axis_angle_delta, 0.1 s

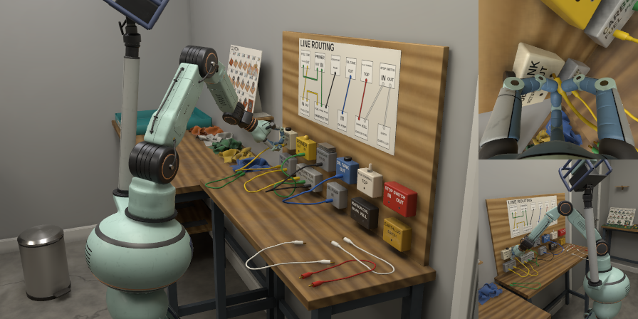R 559 317 153, 80 -6 -60, -60 5 -80, 8, tips 0 -9 131, 10 8 132, -14 4 132. Base. Camera -290 -1508 714, 33 90 -29, 94 -35 -2

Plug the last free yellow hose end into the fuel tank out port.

position: 0.3 0.0 0.0; rotation: -0.07 -0.89 0.46 0.6; gripper: 0.0; thumb: 0.0 0.1 0.0; index: -1.2 -0.5 -0.9; middle: 1.5 -0.3 -1.0
base: 0.0 0.0 0.0
